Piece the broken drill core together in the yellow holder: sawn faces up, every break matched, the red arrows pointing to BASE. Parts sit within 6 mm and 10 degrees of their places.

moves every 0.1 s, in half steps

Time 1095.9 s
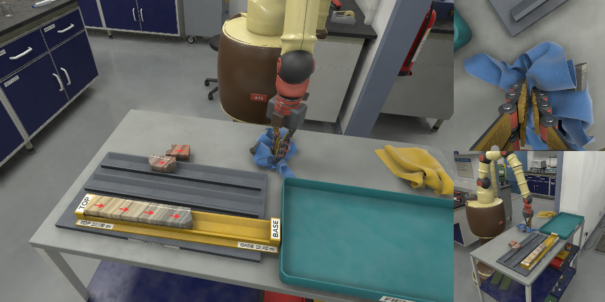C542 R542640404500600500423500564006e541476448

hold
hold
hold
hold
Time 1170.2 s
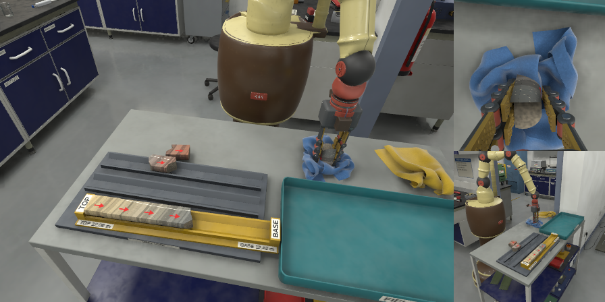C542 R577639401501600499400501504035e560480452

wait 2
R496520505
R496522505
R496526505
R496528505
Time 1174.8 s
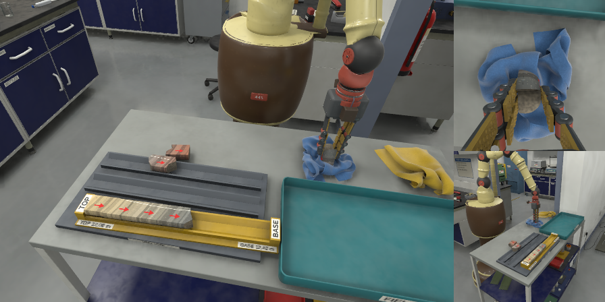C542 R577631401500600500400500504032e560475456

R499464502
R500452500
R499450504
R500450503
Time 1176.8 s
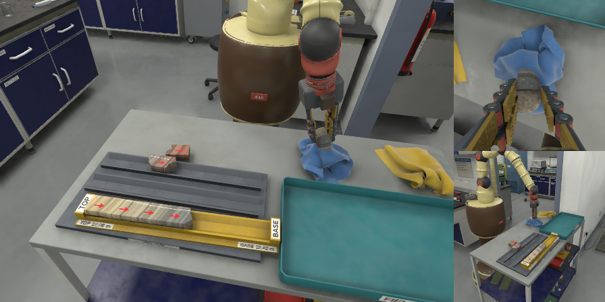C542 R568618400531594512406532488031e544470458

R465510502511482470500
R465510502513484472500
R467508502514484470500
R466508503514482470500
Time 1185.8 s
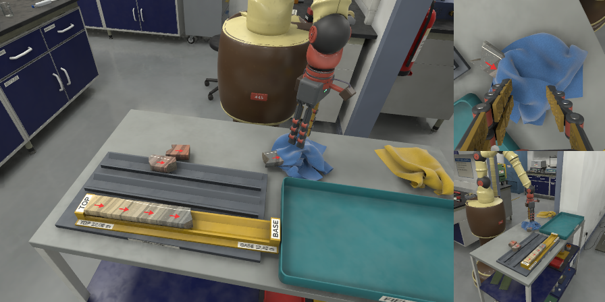C542 R557622405500600500570500571050e548467465

R503514505500562500500
R502528504500540500500
R500540503500520500500
R500542503
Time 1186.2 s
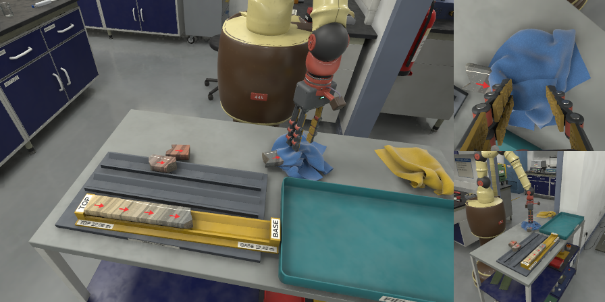C542 R558627405500600500589500545050e549471461

R500540503
R499538502
R497536503
R498534506498500499490
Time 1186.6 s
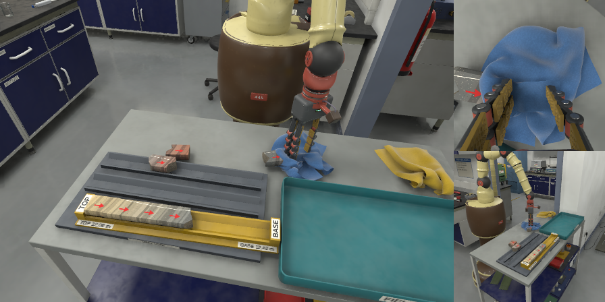C542 R558637405500600500590500544050e550476456

R496522502498500499490
R491512498500500500490
R488506495
R485502496
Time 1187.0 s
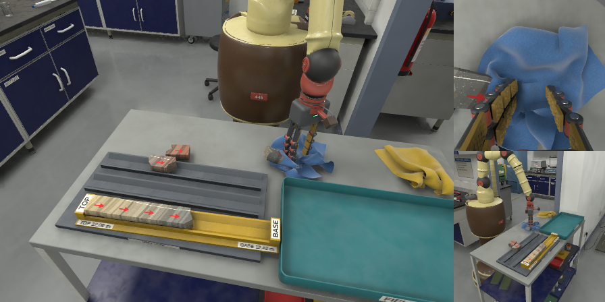C542 R557640404500600500590500544048e550479454

R483502496
R483502496500500500490
R484504497500500500490
R486502499500500500490
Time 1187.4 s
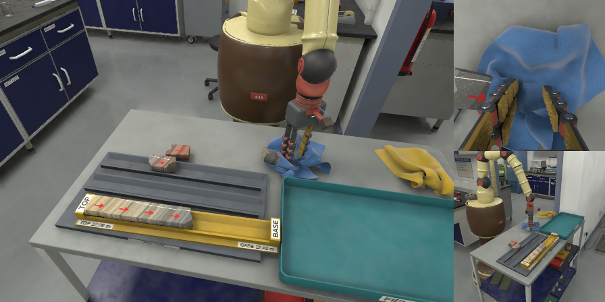C542 R554640403500600500590500544039e548479454

R490502500500500500490
hold
R496502505499500502490
R496502505499500502490
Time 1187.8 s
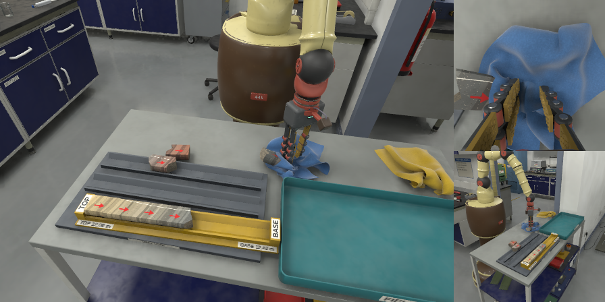C542 R553640403500600500590500544030e547479454

R497504503500500500490
R497504503500500500490
R497502503500500500490
R497502503500498500490
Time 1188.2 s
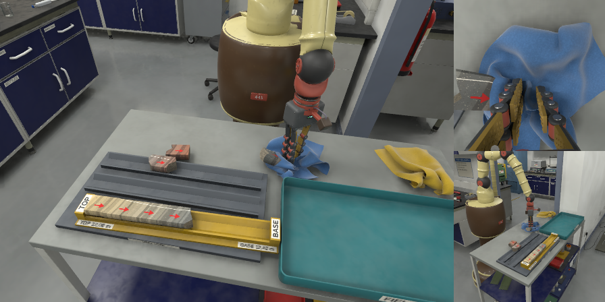C542 R553640403500600500590500544020e547479454

R497502503500498500490
R497502503500500500492
R497500503500500500495
hold
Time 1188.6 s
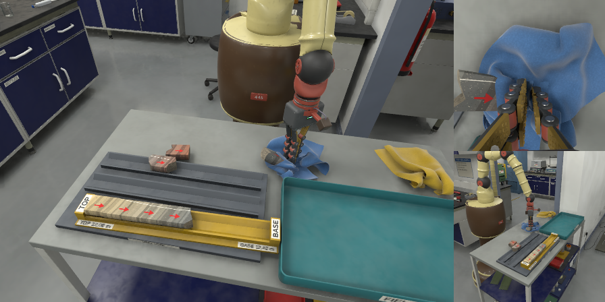C542 R553640403500600500590500545006e547479454

hold
hold
hold
hold
R499500504504500495490
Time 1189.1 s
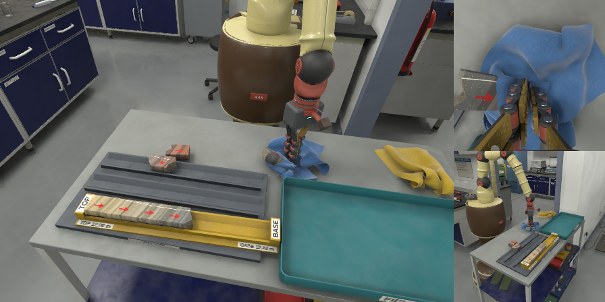C542 R553640402500600500589500545004e547479454

R499498504506500489500
R499496504510500482500
R499494504512500476500
R501494506514500470500
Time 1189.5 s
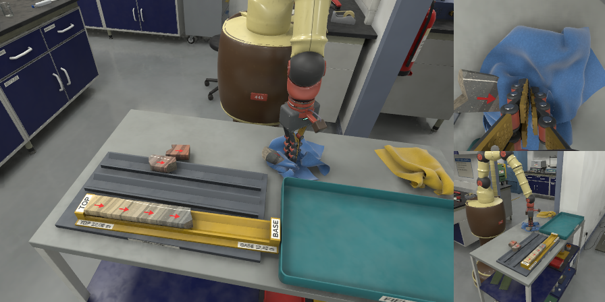C542 R553640403511599506589488544002e543480452

R502494504514500467500
R502494504514502467500
R502494501514502470500
R503494503514500470500
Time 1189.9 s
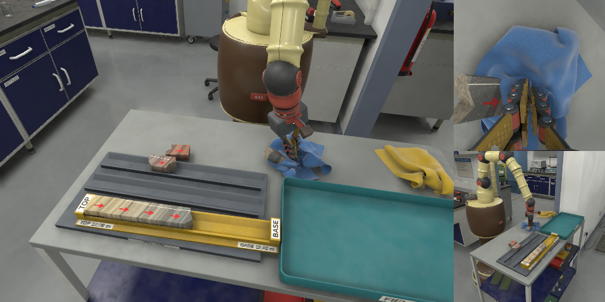C542 R554639403532593516584464541002e535485448

R503496503514500470500
R502496504514500470500
R502496504512500473500
R502496504509500479500
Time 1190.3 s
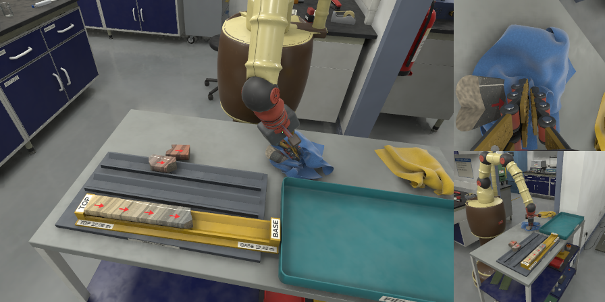C542 R555639403550583525574444537002e528492442

R502498504506500487500
R502498504504500493500
hold
hold
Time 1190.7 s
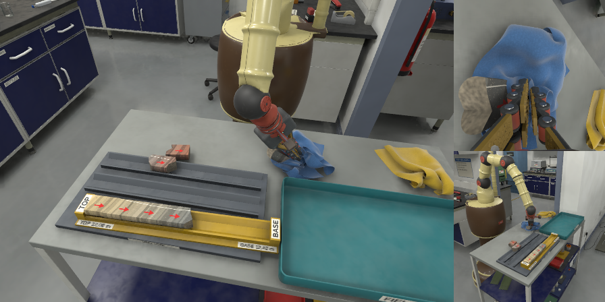C542 R555639404555579527570438535002e526495440

R499498502501500496500
R500498503504500493500
R502498504506500487500
R505498507508500484500
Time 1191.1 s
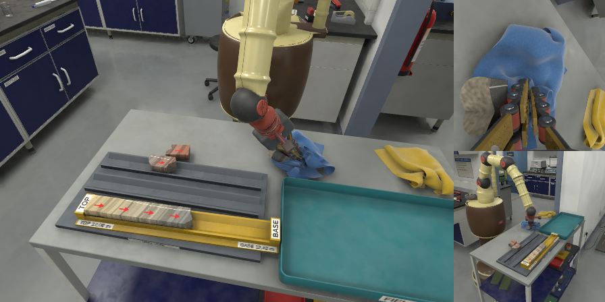C542 R555639404558576528568435534002e525497439

R506498505510500482500
R506498505508500484500
R503498505506500487500
R501498506503502490500
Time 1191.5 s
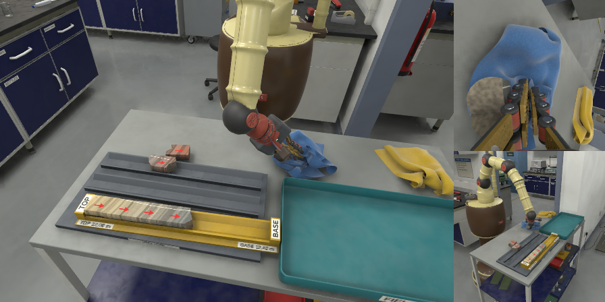C542 R556639404567567533560425530002e522503435

Re493528505
R500498503501500496500
hold
hold
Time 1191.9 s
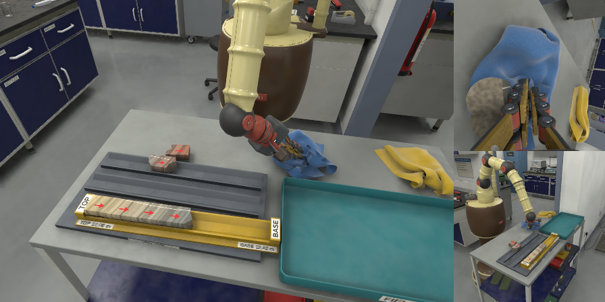C542 R556639404569564534558423529002e521505436

R505500504504500495500
R506502505506500489500
R509502508508500484500
R512502510509500479500
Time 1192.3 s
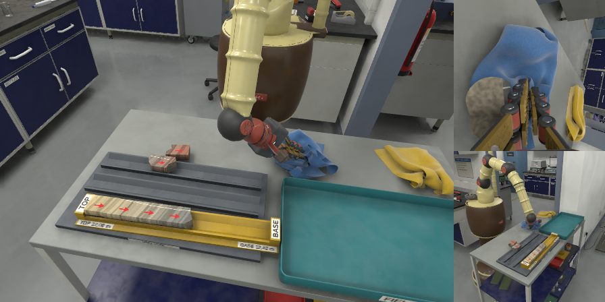C542 R557638405572560536553420526002e520508434

R514504511508500481500
R511506512507500485500
R510510510506500489500
R508510509
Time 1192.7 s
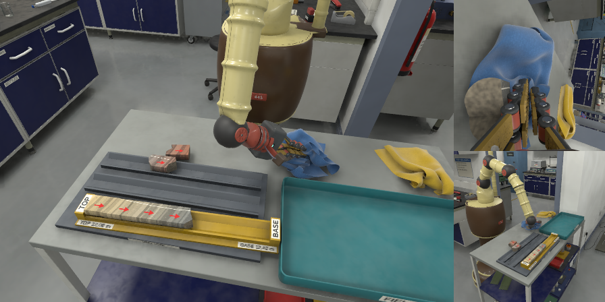C542 R558638405576553537547415524002e519511432

hold
hold
R510514510
R511516512
R514518511
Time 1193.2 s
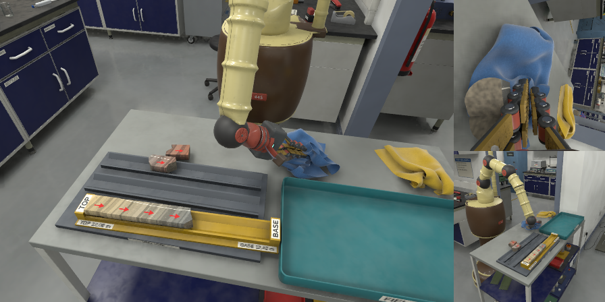C542 R559638405576553537547415524002e519511432

R515520513
R517522514
R516524515505500491500
hold
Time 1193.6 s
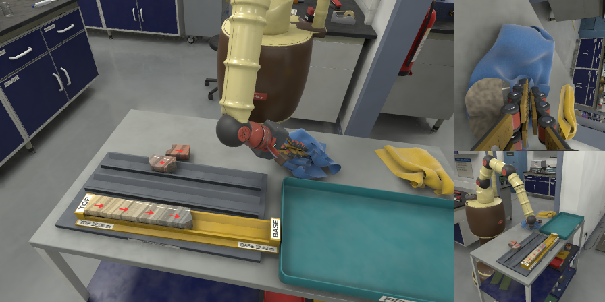C542 R560638405576554537548416524002e520511433

hold
R516526515
R519528518
R520530519
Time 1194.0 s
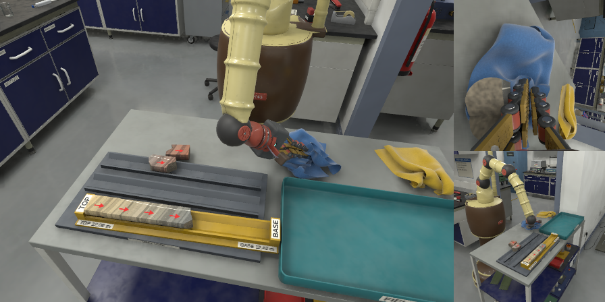C542 R560638405576554536549416524002e520511433

R522532518
R523534519
R522536521
R522536521
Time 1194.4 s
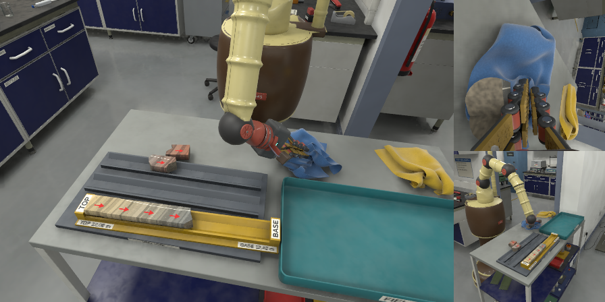C542 R560638405575556536550417525002e521510433

Re498558493
hold
hold
hold
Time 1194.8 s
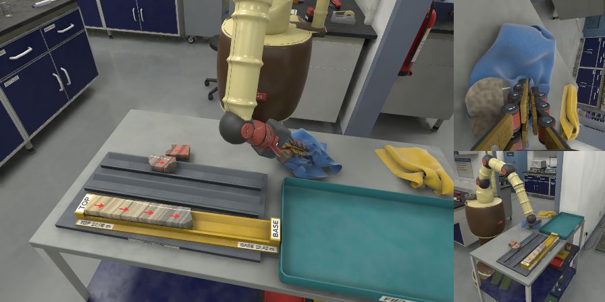C542 R560638405575556536550417525002e521510433

R517526517506498487500
R513516513506498489500
R509506508505498491500
R503500503502500494500
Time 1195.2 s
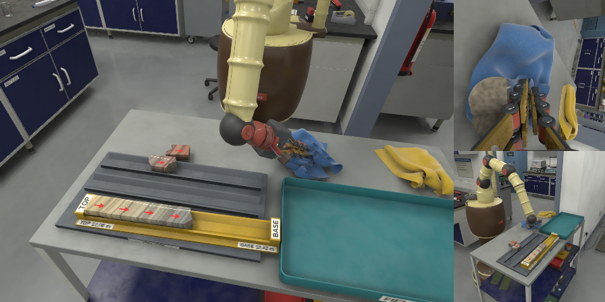C542 R561638405575555537549416524002e521510433

R500498503500500500500
R497498503495500506500
R500502503493498512500
R502506504492498516500
